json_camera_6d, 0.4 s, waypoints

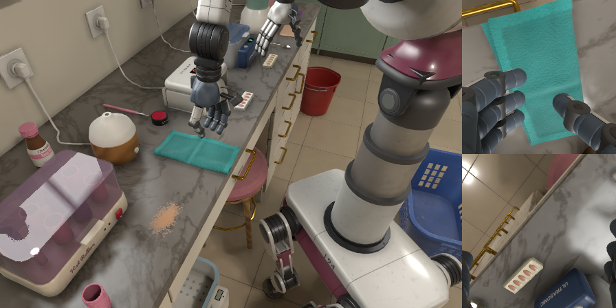R 166 -365 1093, 0 72 69, -92 27 -29, 126, tips 0 -75 145, 23 74 147, 0 74 147, -23 74 147. L -61 -67 852, -6 78 63, -63 46 -63, 26, tips 0 23 145, 23 -21 147, 0 -21 147, -23 -21 147. Camera 1403, 0 -72 -69
{"right": {"position": [0.166, -0.365, 1.093], "rotation": [0.395, 0.634, -0.665, -0.919, 0.269, -0.289], "gripper": 0.126, "thumb": [0.000, -0.075, 0.145], "index": [0.023, 0.074, 0.147], "middle": [0.000, 0.074, 0.147], "ring": [-0.023, 0.074, 0.147]}, "left": {"position": [-0.061, -0.067, 0.852], "rotation": [0.775, 0.433, -0.461, -0.630, 0.458, -0.627], "gripper": 0.026, "thumb": [0.000, 0.023, 0.145], "index": [0.023, -0.021, 0.147], "middle": [0.000, -0.021, 0.147], "ring": [-0.023, -0.021, 0.147]}}

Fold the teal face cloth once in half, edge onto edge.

{"right": {"position": [0.166, -0.365, 1.093], "rotation": [0.395, 0.634, -0.664, -0.918, 0.269, -0.290], "gripper": 0.126, "thumb": [0.000, -0.075, 0.145], "index": [0.023, 0.074, 0.147], "middle": [0.000, 0.074, 0.147], "ring": [-0.023, 0.074, 0.147]}, "left": {"position": [-0.047, -0.027, 0.814], "rotation": [0.673, 0.513, -0.532, -0.739, 0.458, -0.494], "gripper": 0.026, "thumb": [0.000, 0.022, 0.145], "index": [0.023, -0.021, 0.147], "middle": [0.000, -0.021, 0.147], "ring": [-0.023, -0.021, 0.147]}}
